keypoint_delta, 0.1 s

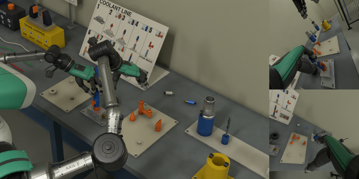R 0 972 1247, 0 100 0, 86 0 50, 96, tips 15 -12 123, 21 106 124, 4 106 125, -13 107 122, -28 104 102. L -135 1128 1405, 32 95 -5, -91 32 25, 6, tips 14 -41 121, 24 -50 124, 5 -75 131, -10 -43 56, -22 -42 51. Camera 1249, 2 62 79, 100 -3 0

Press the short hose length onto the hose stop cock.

R500500500 L500500498495502501504499499t501503500i500498500m500499499r500500500l500500501
